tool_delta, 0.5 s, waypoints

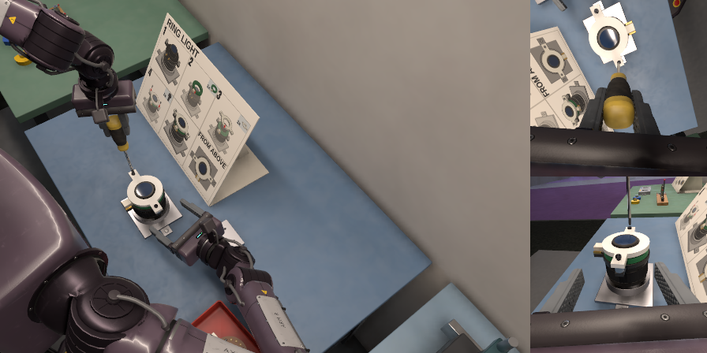R -182 948 478, -74 21 63, 65 0 76, 84. L -285 780 601, 0 100 0, -99 0 -14, 28. Base. Camera 1937, 3 85 53, 100 -4 0

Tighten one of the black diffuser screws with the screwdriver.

R500500500501500500501 L501501503500500438472 B500500500
